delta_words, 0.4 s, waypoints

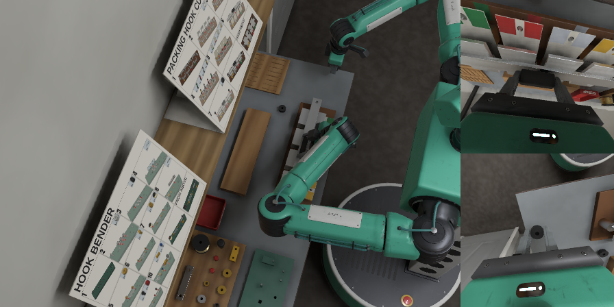R 314 1702 1116, 0 100 0, -30 0 -95, 27. L 180 1676 784, -52 84 17, -30 0 -95, 70. Base. Camera 1755, -4 91 41, 100 4 0

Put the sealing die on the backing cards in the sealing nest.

R ccw 1 close 16 L right 2 down 10 tipaway 0 close 14 B500500500
